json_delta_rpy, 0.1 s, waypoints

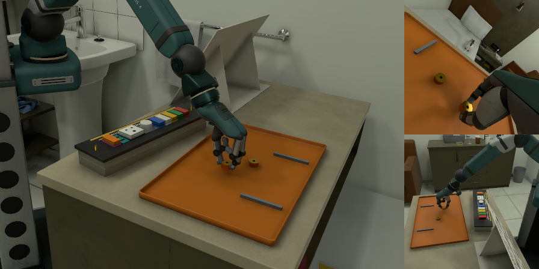R 343 -609 37, 0 0 -100, 40 -92 0, 8, tips 15 30 124, 16 63 125, 6 44 63. Base. Camera -97 -1274 475, 44 79 -43, 89 -46 6

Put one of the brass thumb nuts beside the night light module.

{"arm": {"position": {"x": -14.3, "y": 8.5, "z": 31.5}, "rotation": {"roll": 0.3, "pitch": -0.1, "yaw": -0.3}, "grip": 0.00, "thumb": {"thumb_x": 1.1, "thumb_y": 12.6, "thumb_z": -3.7}, "index": {"index_x": 1.7, "index_y": -12.3, "index_z": -3.7}, "middle": {"middle_x": 0.0, "middle_y": 0.4, "middle_z": -0.3}}}
